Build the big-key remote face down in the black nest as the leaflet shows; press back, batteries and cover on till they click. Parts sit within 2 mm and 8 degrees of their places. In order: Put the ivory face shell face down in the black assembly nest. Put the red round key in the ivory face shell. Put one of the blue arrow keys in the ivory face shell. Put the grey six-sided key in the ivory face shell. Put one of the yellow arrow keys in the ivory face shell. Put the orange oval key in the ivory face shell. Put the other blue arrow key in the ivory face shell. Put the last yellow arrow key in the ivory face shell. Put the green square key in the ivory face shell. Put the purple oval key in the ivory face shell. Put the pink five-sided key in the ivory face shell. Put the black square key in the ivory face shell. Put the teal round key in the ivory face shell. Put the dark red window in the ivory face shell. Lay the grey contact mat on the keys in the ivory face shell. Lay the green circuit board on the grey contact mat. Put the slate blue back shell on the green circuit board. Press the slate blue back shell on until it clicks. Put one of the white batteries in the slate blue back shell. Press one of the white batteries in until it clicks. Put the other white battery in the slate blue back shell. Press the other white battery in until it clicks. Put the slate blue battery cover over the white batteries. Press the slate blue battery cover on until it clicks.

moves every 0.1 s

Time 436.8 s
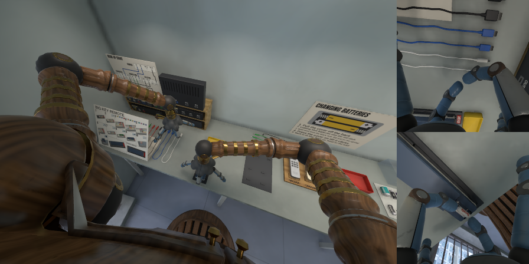C552 R508693326500600500466500406036t500472662i632500668m500528663r368500668e610607312 L460686395500600499450501587007t500513663i646500658m500487663r354500658e389551356 E520552

hold
R500501498
R500502498
R500502498
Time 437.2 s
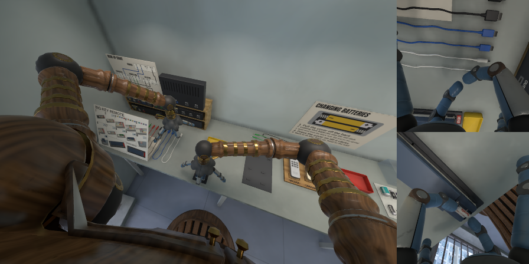C552 R508694326500600500466500406036t500472662i632500668m500528663r368500668e610608312 L460686395500600499450501587007t500513663i646500658m500487663r354500658e389551356 E520552

R500502498
R500502498
R500502499
R501502499
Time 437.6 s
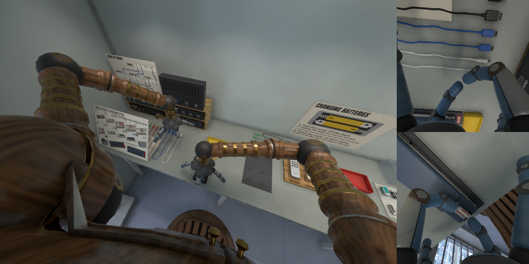C552 R508695326500600500466500406036t500472662i632500668m500528663r368500668e610608311 L460686395500600499450501587007t500513663i646500658m500487663r354500658e389551356 E520552

R501502499
hold
R500500499
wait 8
R501500498
R501501498
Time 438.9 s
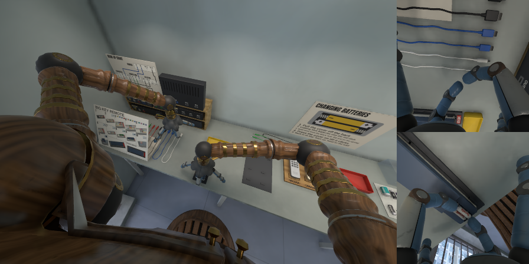C552 R508696326500600500466500406036t500472662i632500668m500528663r368500668e610609311 L460686395500600499450501587007t500513663i646500658m500487663r354500658e389551356 E520552

hold
R500500499
hold
hold
Rm500497499r500500501
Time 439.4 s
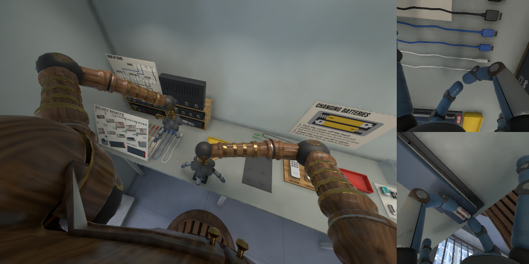C552 R508696326500600500466500406036t500472662i632500668m500528663r368500668e610609311 L460686395500600499450501587007t500513663i646500658m500487663r354500658e389551356 E520552

Rt500501500m500499500
Rt500499500m500501500r501500500
Rr501500500
Rt500498500m500502500
